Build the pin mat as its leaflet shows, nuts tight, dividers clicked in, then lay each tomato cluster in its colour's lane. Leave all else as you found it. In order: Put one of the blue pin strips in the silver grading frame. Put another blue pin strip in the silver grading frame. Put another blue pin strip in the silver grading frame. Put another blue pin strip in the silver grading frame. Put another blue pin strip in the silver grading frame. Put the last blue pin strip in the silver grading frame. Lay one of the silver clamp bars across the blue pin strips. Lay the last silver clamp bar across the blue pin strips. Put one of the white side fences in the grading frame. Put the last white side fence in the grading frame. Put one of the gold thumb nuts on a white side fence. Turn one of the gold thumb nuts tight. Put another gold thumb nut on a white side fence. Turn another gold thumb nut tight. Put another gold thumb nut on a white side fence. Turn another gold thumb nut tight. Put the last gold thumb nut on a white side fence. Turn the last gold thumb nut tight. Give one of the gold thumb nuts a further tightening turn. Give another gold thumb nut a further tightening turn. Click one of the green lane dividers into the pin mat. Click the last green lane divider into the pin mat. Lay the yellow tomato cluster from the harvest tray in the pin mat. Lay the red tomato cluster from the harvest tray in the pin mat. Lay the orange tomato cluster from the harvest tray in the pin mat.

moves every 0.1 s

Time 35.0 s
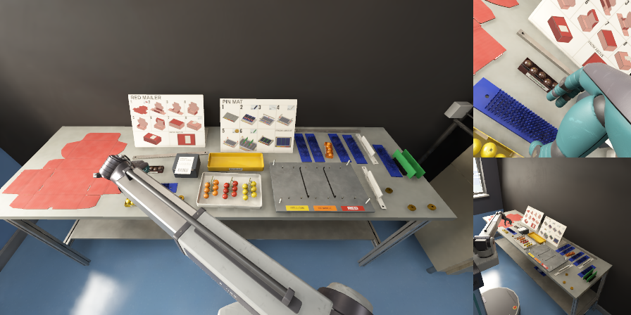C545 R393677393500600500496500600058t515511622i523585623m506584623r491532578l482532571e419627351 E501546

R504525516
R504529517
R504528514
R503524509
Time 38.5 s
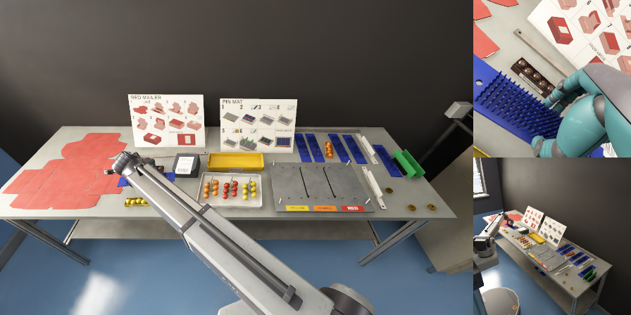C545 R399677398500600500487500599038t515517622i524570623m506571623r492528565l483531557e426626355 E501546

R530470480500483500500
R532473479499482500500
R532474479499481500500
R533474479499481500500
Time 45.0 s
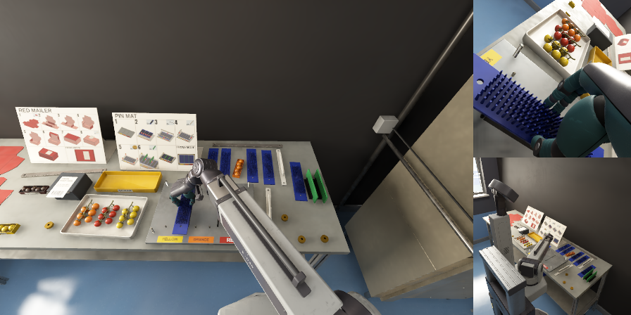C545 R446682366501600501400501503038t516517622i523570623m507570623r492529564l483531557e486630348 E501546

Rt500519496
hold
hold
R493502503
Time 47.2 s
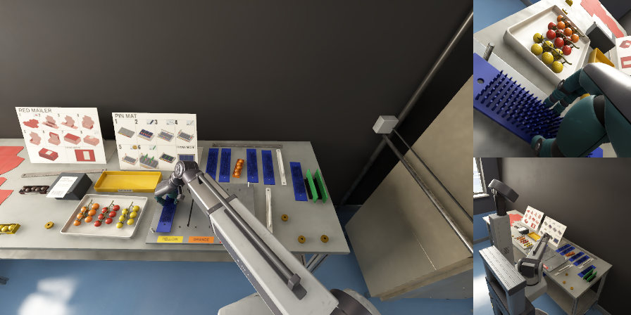C545 R427691372499600501400499502038t516517622i524570623m506571623r492529564l483531557e470637355 E501546

R501509501
R501507501
R501506501
R501506500
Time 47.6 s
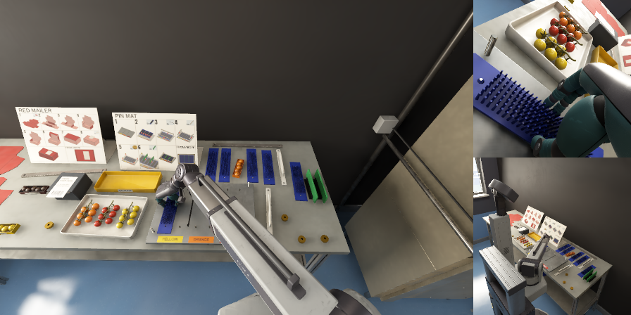C545 R426694372499600501400499502038t516517622i524570623m506571623r492529564l483531557e470640355 E501546

hold
R501500501
hold
hold
R502500501t500510498i500495499m500496499r500500499
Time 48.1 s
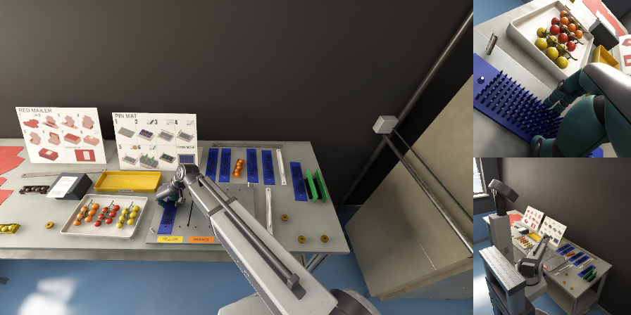C545 R426695372499600501400499502038t516517622i524570623m506571623r492529564l483531557e470641355 E501546

R504500501t499500500i500499500m500499500r500499500l500500501
R505500501t500499500i500501500m500501500r499500500l499500500
R504500501r500500499l500500499
Rt500498500i500499500m500499499r500501500l501500500
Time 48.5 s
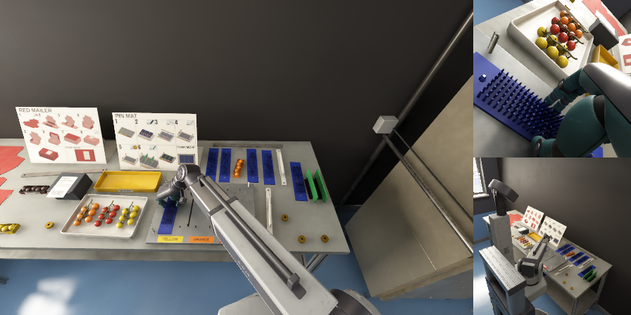C545 R428695372499600501400499502043t516517622i524574623m506574624r492529564l482531556e471641355 E501546

Rt500498500i500499500m500499499l501500500
Rt500495500i499502500m500503499r500500501l500500501
Rt500498500i499505499m500505499r499501504l500499505
R502498500t500501500i499504499r499501505l500500504
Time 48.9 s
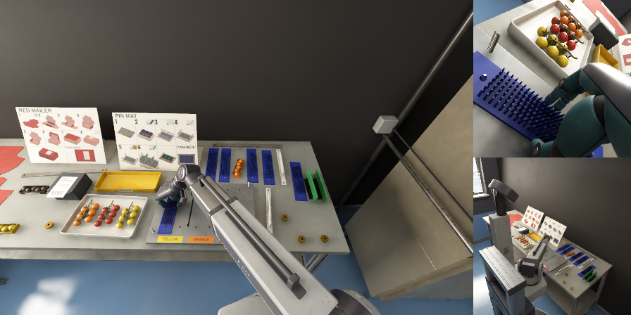C545 R428695372499600501400499502050t516513622i523578623m506578622r492530567l482530559e471641355 E501546

R501487500t499499500i500505499m500505500r499501506l500501509
R501474502t499496500i500506500m500505500r500501505l500501505
R505467507t500496500i501504501l500500506
R511466515t500498500r500501503l500500505
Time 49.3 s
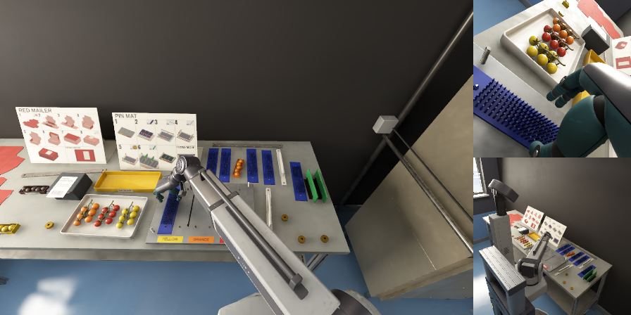C545 R429683374499600502400499502058t515511622i524584623m506584622r492531573l482531565e472633355 E501546

R519477527r500501503l500501506
R526491539l500501502
R530498545r500500502l500501502
R530500545l500501502
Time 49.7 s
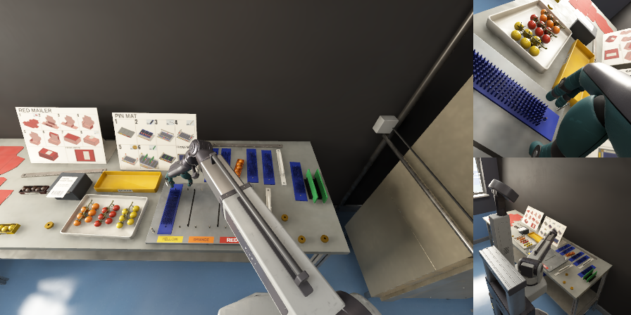C545 R441679390499600501400499502058t515511622i524584623m506584622r492532577l482532569e480628369 E501546

R530500545
R531500545r500500501
R531500545499500499500
R530500544
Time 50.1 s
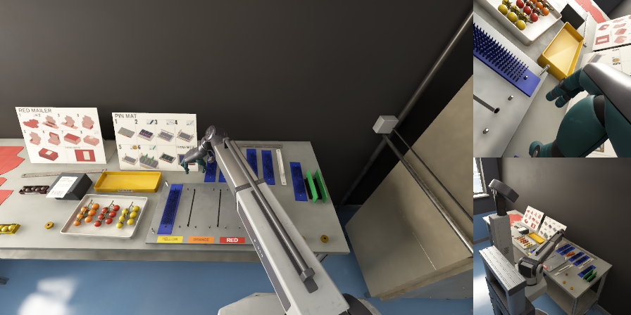C545 R454679410499600500400499502058t515511622i524584623m506584622r492532578l481532571e490628387 E501546

R530500544
R530500544
R530500544500501500500
R528500542
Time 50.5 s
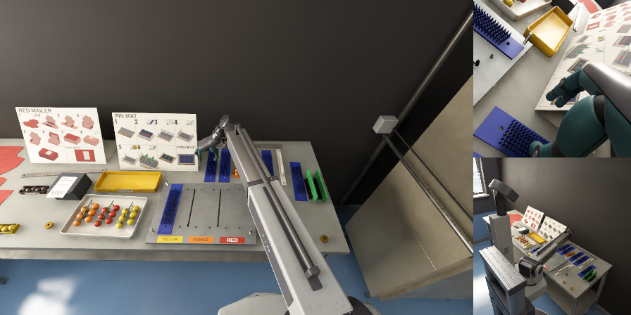C545 R467679429499600499400499502058t515511622i524584623m506584622r492532578l481532571e500629406 E501546

R523500534
R517500523
R509500512
hold
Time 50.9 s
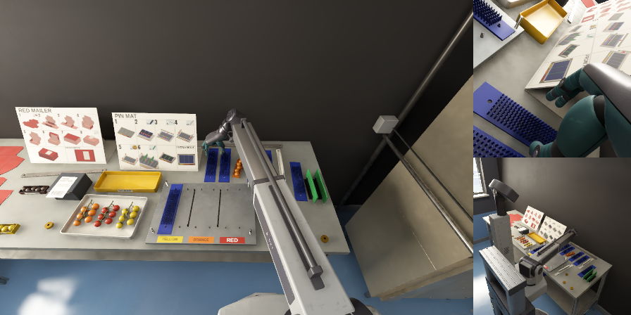C545 R473680437499600500400499502058t515511622i524584623m506584622r492532578l481532571e506629416 E501546

hold
hold
hold
R496510504
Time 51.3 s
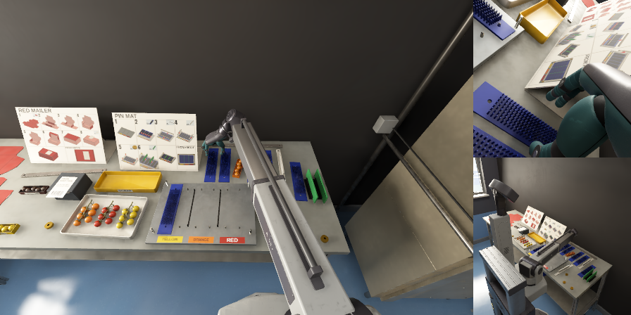C545 R472680438499600500400499502058t515511622i524584623m506584622r492532578l481532571e506629416 E501546

R490521509
R488528510
R490529509
R494527506501500500500
